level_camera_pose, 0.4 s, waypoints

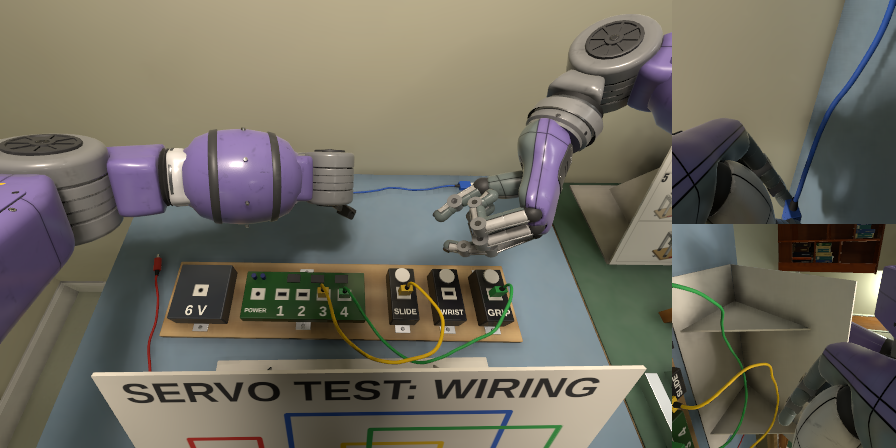R 133 307 179, -82 57 -7, 9 0 -100, 14, tips 15 27 124, 15 67 125, 6 43 74, -10 40 66. L -149 467 361, -75 66 -6, 4 -4 -100, 5, tips 15 -33 124, 15 -61 126, 6 -44 64, -10 -43 57. Base. Head 0 59. Camera 1340, 0 86 52, 100 0 0
R533577295418557493509500400014t500500500i500500500m500500500r500500500 L463617340425566494504496400005t500500500i500500500m500500500r500500500 B500500500 E500500

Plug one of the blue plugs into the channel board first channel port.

Rt500499500 L464613336436577494486481403000t501491498i502508497r500501500
